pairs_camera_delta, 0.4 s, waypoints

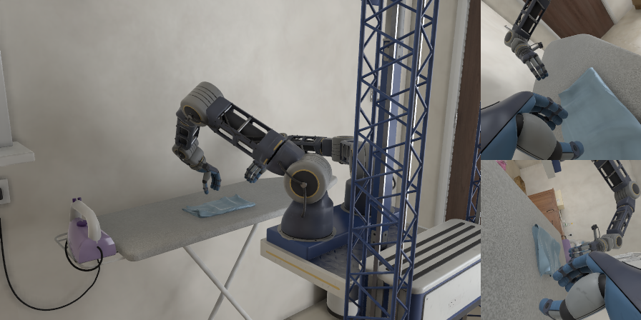R 51 83 1913, -53 84 11, -37 -11 -92, 30, tips 13 18 104, 18 60 106, 4 61 105, -10 61 103. L -107 110 1724, 3 96 28, -64 23 -73, 37, tips 12 -15 104, 18 -64 105, 3 -65 105, -11 -65 102. Camera 1498, 0 -97 -25

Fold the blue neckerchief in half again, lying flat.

R: position x=+0 y=+0 z=+0 grip=-1 thumb thumb_x=+0 thumb_y=+0 thumb_z=+0 index index_x=+0 index_y=+0 index_z=+0 middle middle_x=+0 middle_y=+0 middle_z=+0 ring ring_x=+0 ring_y=+0 ring_z=+0 | L: position x=-50 y=+23 z=-87 rotation rx=-1.1 ry=-7.2 rz=-1.0 grip=+18 thumb thumb_x=+1 thumb_y=+10 thumb_z=+0 index index_x=+0 index_y=-11 index_z=+0 middle middle_x=+0 middle_y=-9 middle_z=+0 ring ring_x=+0 ring_y=-10 ring_z=+0
